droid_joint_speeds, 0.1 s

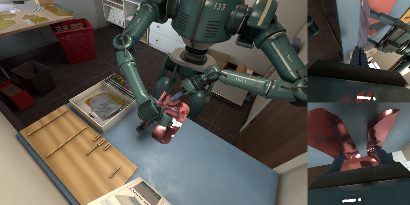R joints 68 5 -94 56 -73 91 59, 400 7 797, -59 10 -80, -17 -99 0, 90. L joints 67 44 -109 137 12 -52 7, 324 17 864, 43 -58 -69, 79 -14 60, 2. Torso joints 396. Base. Camera 820 120 1371, -63 -25 -74, -45 89 8

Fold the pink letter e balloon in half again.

[0.00, 0.00, 0.00, 0.00, 0.00, 0.00, 0.00, 0.18, 0.62, -0.12, 0.04, -0.26, 1.41, 0.33, -0.31, 0.95, 0.000, 0.000, 0.000, 0.00]
